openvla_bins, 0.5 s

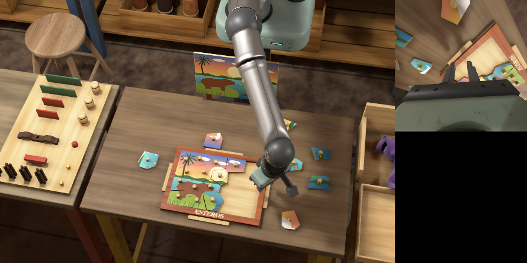R 195 153 1620, -6 45 89, -81 50 -30, 28. Base. Camera 1480, -5 -58 -81

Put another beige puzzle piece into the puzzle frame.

156 159 107 94 178 167 65 128 128 128
